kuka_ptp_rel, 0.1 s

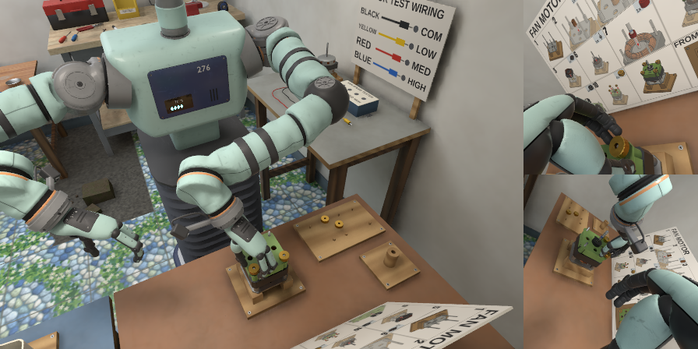R joints 42 86 -27 121 122 -70 3, 423 -254 212, 0 0 -100, 51 86 0, 65, tips 12 1 104, 20 78 105, 5 79 105. L joints 94 17 -83 85 100 -125 165, 505 -36 125, 0 1 -100, -82 -57 0, 27, tips 13 -19 104, 20 -59 105, 5 -59 105. Torso joints 243. Base. Camera 833 -146 664, -69 30 -66, 43 90 -5

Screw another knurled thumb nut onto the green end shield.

R: GRIP(64.8)
L: PTP_REL {A1 -0.04, A2 -0.05, A3 0.01, A4 -0.11, A5 -0.10, A6 0.06, A7 -0.09}
L: GRIP(27.4)
